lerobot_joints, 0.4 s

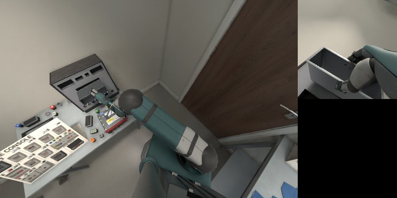R joints -76 63 97 -89 4, 208 690 267, 18 93 -32, 13 30 94, 51, tips 15 13 124, 22 79 126, 4 79 125. Torso joints 707. Base. Head 20 62. Camera 1 196 880, 45 16 -88, 34 -94 0
{"j1.pos": -76.5, "j2.pos": 63.4, "j3.pos": 97.2, "j4.pos": -88.7, "j5.pos": 4.3, "grip.pos": 53, "thumb_x.pos": 15.3, "thumb_y.pos": 13.0, "thumb_z.pos": 124.3, "index_x.pos": 21.5, "index_y.pos": 79.1, "index_z.pos": 125.5, "middle_x.pos": 3.6, "middle_y.pos": 79.2, "middle_z.pos": 125.2, "t1.pos": 706.9, "forward.pos": 0.0, "left.pos": 0.0, "turn_left.pos": 0.0, "pan.pos": 19.9, "tilt.pos": 61.7}

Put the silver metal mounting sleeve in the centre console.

{"j1.pos": -76.2, "j2.pos": 64.1, "j3.pos": 95.3, "j4.pos": -87.6, "j5.pos": 4.4, "grip.pos": 38, "thumb_x.pos": 16.2, "thumb_y.pos": 42.0, "thumb_z.pos": 118.4, "index_x.pos": 21.1, "index_y.pos": 61.3, "index_z.pos": 122.5, "middle_x.pos": 4.0, "middle_y.pos": 66.2, "middle_z.pos": 121.5, "t1.pos": 706.9, "forward.pos": 0.0, "left.pos": 0.0, "turn_left.pos": 0.0, "pan.pos": 19.9, "tilt.pos": 61.7}
